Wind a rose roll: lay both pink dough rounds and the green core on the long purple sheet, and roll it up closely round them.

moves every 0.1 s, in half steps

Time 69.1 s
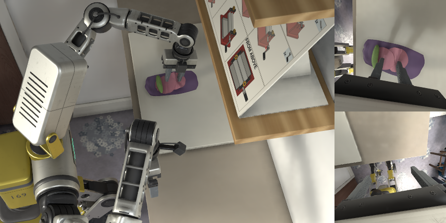C556 R478804412500600500523500403110e460775346 L494848527477597496596523516034e436788544

R499504519506492496492 L500494500501500498500
R499510538510482491484 L499490502501500496503
R498514546513478488500 L499486502501500496500
R500514547515480489493 L497488501501500496495
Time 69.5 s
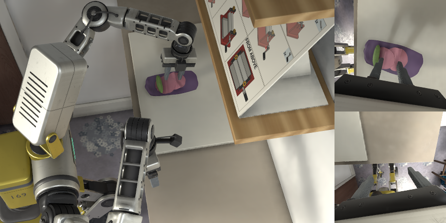C556 R478807419506600508535505406087e462775348 L494846528479598497596521516037e435787545

R501514548515480489500 L496488499501500496500
R503514550513480488492e507498511 L494490500500500496500
R502514552513480488500 L494492500500500496500
R502516552513480488492 L494494500
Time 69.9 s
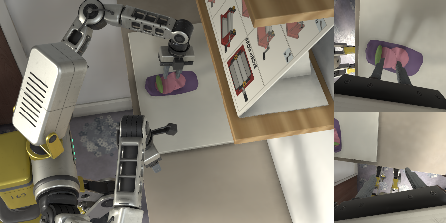C556 R478810430513597519549510413071e464775350 L492844528482598497597518516033e432786546

R502516552515478489500 L494494498501500496500
R503516550515478489492 L492496499500500494503
R500516551515480489500e512502513 L485498499501500492500
R501518554513480488492 L481502499502500494493
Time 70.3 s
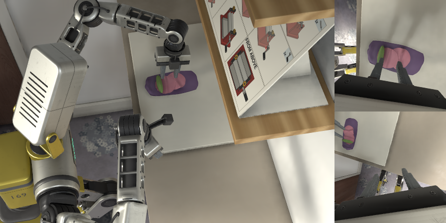C556 R479813441517594531563514423055e467776353 L490844527487599498598513516034e429785548

R503518555513480488500 L478500496502500494500
R504518557514480490493 L478500496500500494500
R502520556514478490500 L475498497500500494500
R502522556513478488492e516506521 L474500497500500494500
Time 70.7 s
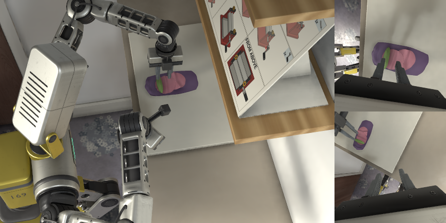C556 R479818453519589542575515436040e471778358 L485844526491600499598509516029e423785551

R502520556513480488500 L472498494500500494500
R501518560515480489494 L474498495500500494497
R502520558515482489500 L476500495502500494507
R502524556512482490494 L479500494502500494500
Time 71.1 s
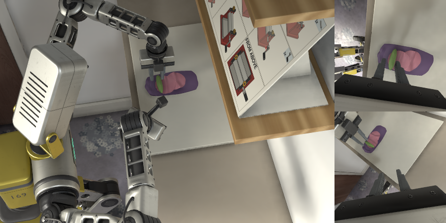C556 R480822466519582554584514448028e475779363 L480843525496600500599504517026e416785554

R504524559512482490500 L481500495500500494500
R507524562512482490495e518512537 L482500497500500494500
R507526562512482490500 L484502498501500496500
R507526562512482490494 L485504499501500496503
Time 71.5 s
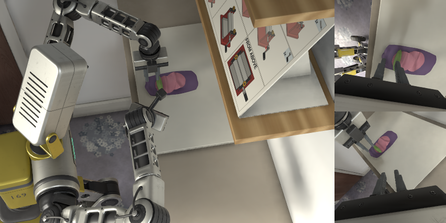C556 R481827479517576563592511462017e479782372 L476844525500600500599500517029e411786556

R507528562512482492500 L487506500
R506528564512482490494 L487508500500500500496
R508530565512484490500 L488512498500500500500
R508532565512484490497e516522549 L488516498501500498500
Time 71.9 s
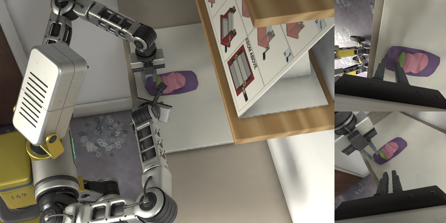C556 R483834493514569571596507474006e484788381 L473846524501600501599499517025e409787558

R509530567512482490500 L490518498
R508528569512482490494 L492518499499500497500
R510532570512484492500 L493520497
R510532566510484491500 L494518500501500498503
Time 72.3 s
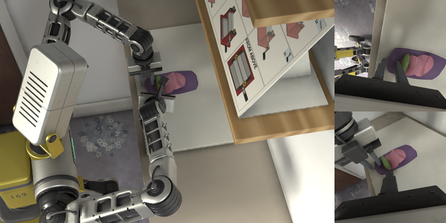C556 R484840507509562578599502488000e487795392 L471850524503600500599497517025e407788559

R506520541507490494500 L496512500
R503506514503496497500 L498504499500500500496
hold
hold
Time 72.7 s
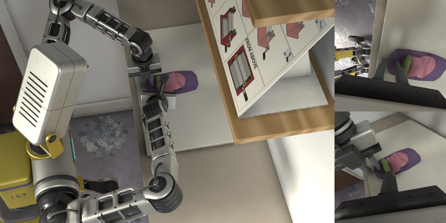C556 R485842511507560579600500491000e488798396 L471851524503600501599497517024e407789560

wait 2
L500502500
L499506502
L499508502
L502508501
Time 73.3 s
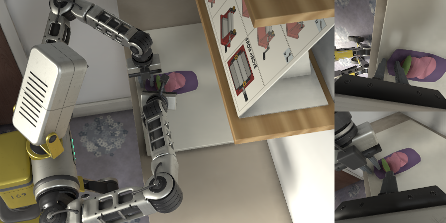C556 R485842511507560579600500491000e488798396 L471852524503600501599497517024e407789560

L503506499
L502504501
hold
L500502500
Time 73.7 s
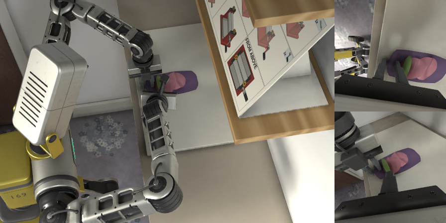C556 R485842511507560579600500491000e488798396 L471853524503600501599497517024e408789560

hold
hold
hold
L500502500
hold
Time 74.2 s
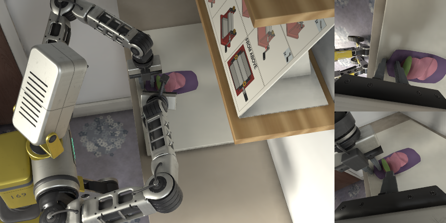C556 R485842511507560579600500491000e488798396 L471853524503600501599497517024e408789560

L500504500
L500504500500500500496
L502504501
L502504501500500500497
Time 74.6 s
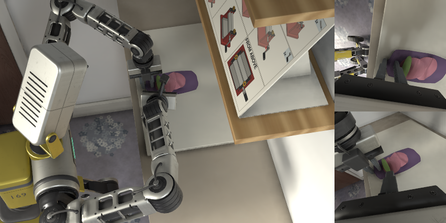C556 R485842511507560579600500491000e488798396 L472853524504600501599496517020e408789560

L502504501
L502504501500500500496
L504504501
L504504501499500502497
